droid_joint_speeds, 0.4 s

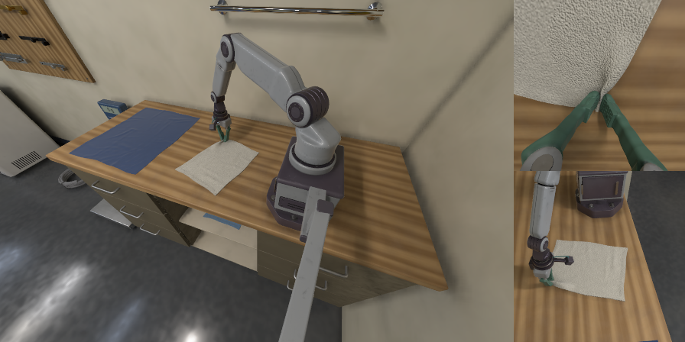R joints 30 71 77 0 32 -105, 424 -246 897, 1 0 -100, 96 -26 1, 3. Camera 26 385 1426, 23 -65 -73, -94 -33 0

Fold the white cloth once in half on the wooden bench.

[-0.05, -0.45, 0.49, 0.00, -0.04, 0.05, 1.00]
